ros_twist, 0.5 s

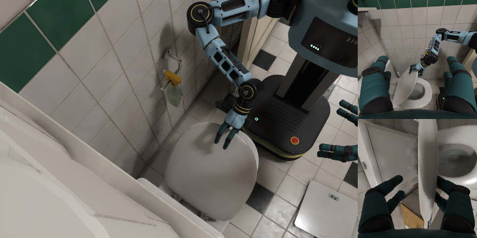R 523 -151 800, 61 -1 -79, -79 0 -62, 55, tips 19 -36 131, 19 35 131, -19 35 131, -19 -36 131. L 468 92 1141, 5 -96 -27, -100 -4 -5, 112, tips 19 66 131, 19 -66 131, -19 -66 131, -19 66 131. Camera 850 -42 1806, -27 -27 -92, -57 82 -8

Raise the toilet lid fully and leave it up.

right_twist: {linear: {x: 0.209, y: -0.001, z: 0.123}, angular: {x: -0.01, y: -0.36, z: 0.00}}
right_gripper: {position: 0.054}
right_thumb: {thumb_x: 0.000, thumb_y: 0.000, thumb_z: 0.000}
right_index: {index_x: 0.000, index_y: 0.002, index_z: 0.000}
right_middle: {middle_x: 0.000, middle_y: 0.000, middle_z: 0.000}
right_ring: {ring_x: 0.000, ring_y: 0.000, ring_z: 0.000}
left_twist: {linear: {x: 0.001, y: 0.000, z: 0.000}, angular: {x: 0.00, y: 0.00, z: 0.00}}
left_gripper: {position: 0.112}
left_thumb: {thumb_x: 0.000, thumb_y: 0.000, thumb_z: 0.000}
left_index: {index_x: 0.000, index_y: 0.000, index_z: 0.000}
left_middle: {middle_x: 0.000, middle_y: 0.000, middle_z: 0.000}
left_ring: {ring_x: 0.000, ring_y: 0.000, ring_z: 0.000}
